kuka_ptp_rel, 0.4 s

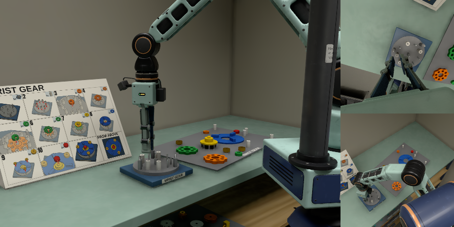R joints -46 33 19 100 -13 49 1, 274 438 105, 0 0 -100, 94 -34 0, 20. Torso joints 381. Base. Camera -691 492 386, 97 -12 -19, -12 -99 0

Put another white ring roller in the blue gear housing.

PTP_REL {A1 3.64, A2 -1.81, A3 0.13, A4 3.25, A5 0.25, A6 -1.50, A7 -3.66}
GRIP(30.3)
